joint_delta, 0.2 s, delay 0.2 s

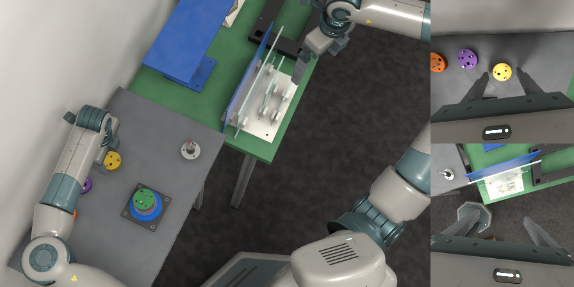R joints -11 128 26 110 -51 88 -149, 456 -416 301, 0 0 -100, 0 -100 0, 128. L joints 92 24 -91 81 -89 90 -92, 689 116 38, 0 0 -100, 51 -86 0, 80. Torso joints 655. Base. Camera 173 246 1373, 25 -28 -93, -65 -75 5

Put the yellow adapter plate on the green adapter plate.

L483499494499486484499500 B500500500
